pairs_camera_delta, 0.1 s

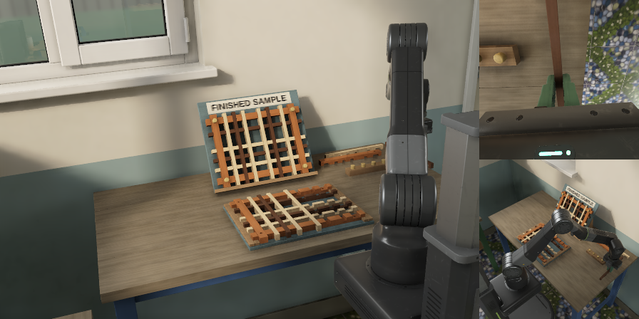R 596 -19 1680, 6 93 36, 94 -18 30, 11. Base. Camera 1481, -6 -93 -36

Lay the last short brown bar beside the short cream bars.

position x=-27 y=-14 z=-23 rotation rx=-0.8 ry=-11.2 rz=-4.3 grip=-11 | base forward=+0 left=+0 turn_left=+0.0
